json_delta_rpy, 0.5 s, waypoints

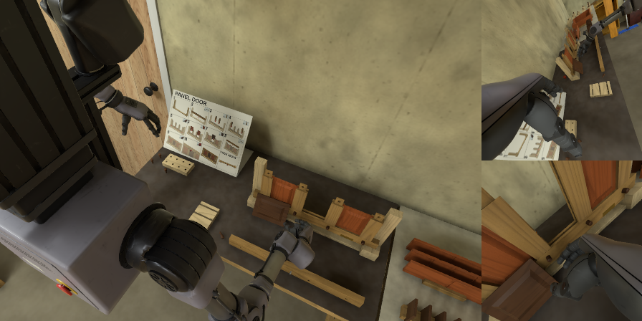R 532 -333 69, 46 72 -52, 68 -66 -31, 38, tips 15 20 124, 23 73 125, 5 73 125, -11 40 66, -27 37 59. L 440 260 374, 0 1 -100, -50 87 1, 96, tips 15 12 123, 26 -105 124, 5 -106 125, -16 -106 122, -40 -102 103. Base. Camera -131 -414 1141, 60 29 -74, 45 -89 2

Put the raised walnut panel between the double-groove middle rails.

{"right": {"position": {"x": 7.3, "y": 11.3, "z": -17.4}, "rotation": {"roll": 4.7, "pitch": 1.8, "yaw": -1.9}, "thumb": {"thumb_x": -0.1, "thumb_y": -0.1, "thumb_z": 0.1}, "index": {"index_x": -0.1, "index_y": -0.8, "index_z": 0.0}, "middle": {"middle_x": 0.0, "middle_y": 0.1, "middle_z": 0.0}, "ring": {"ring_x": -0.3, "ring_y": 0.0, "ring_z": -0.6}, "little": {"little_x": -0.4, "little_y": 0.3, "little_z": -0.6}}, "left": {"position": {"x": 0.0, "y": 0.1, "z": 0.0}, "rotation": {"roll": -0.1, "pitch": 0.0, "yaw": 0.0}}, "base": {"forward": -0.1, "left": 0.2, "turn_left": 0.0}}
